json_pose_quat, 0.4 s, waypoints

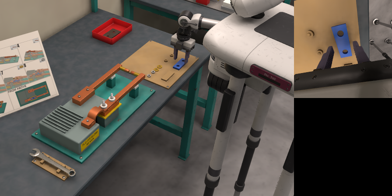R 626 -241 896, 0 0 -100, -98 -18 0, 50. Base. Camera -383 1175 2044, 51 -59 -63, -73 -68 5
{"arm": {"position": [0.626, -0.241, 0.896], "rotation": [0.001, -0.769, 0.640, 0.002], "gripper": 0.050}, "base": [0.000, 0.000, 0.000]}

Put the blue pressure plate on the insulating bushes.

{"arm": {"position": [0.627, -0.244, 0.869]}}
